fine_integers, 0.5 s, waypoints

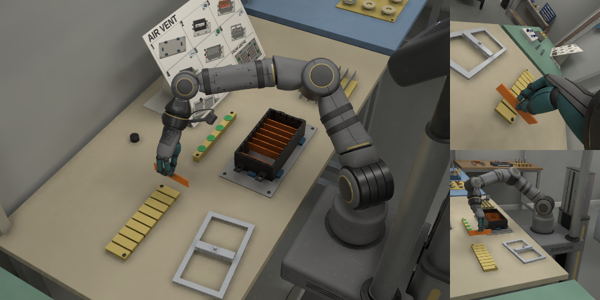R 498 159 953, 0 0 -100, 0 100 0, 0, tips 13 34 105, 20 47 106, 5 46 105. Base. Camera -81 847 1922, 37 -60 -71, -86 -51 -2
49776,15864,95303,58,31391,71,0,1272,3443,10492,1992,4706,10553,522,4603,10545,0,0,0

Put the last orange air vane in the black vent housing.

38100,-651,97581,-22,31451,501,0,1355,4086,10314,1983,4516,10509,499,4350,10457,-1,2,1
